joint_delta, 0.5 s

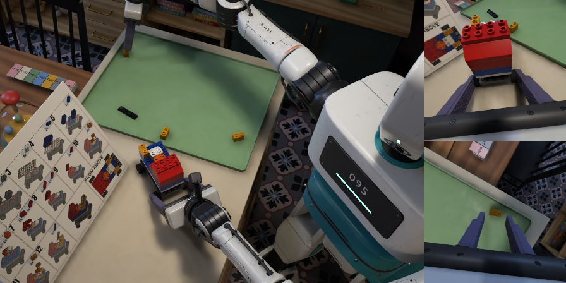R joints -30 90 24 29 -79 78 -32, 240 -847 66, 17 -9 -98, -50 -87 0, 48. L joints 75 -12 -102 72 85 -27 -8, 372 -330 20, -1 -77 -64, -100 1 0, 89. Torso joints 352. Base. Camera 658 230 1110, -34 -48 -81, -85 52 5

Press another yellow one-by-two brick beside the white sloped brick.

R342541365489787401463500 L502501501503499500503490 T499 B500500500
